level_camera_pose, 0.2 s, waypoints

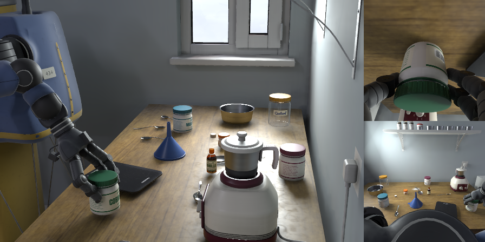R -222 538 1123, 53 83 -14, 26 -1 96, 70, tips 0 -49 176, 15 45 178, -15 42 178. Base. Camera 618, -1 30 95, 100 2 0
R445635531553583486526499596070t500500500i500500500m500500500 B500500500

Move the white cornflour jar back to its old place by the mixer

R446634531553583486526499596055t500526495i500478496m500479496
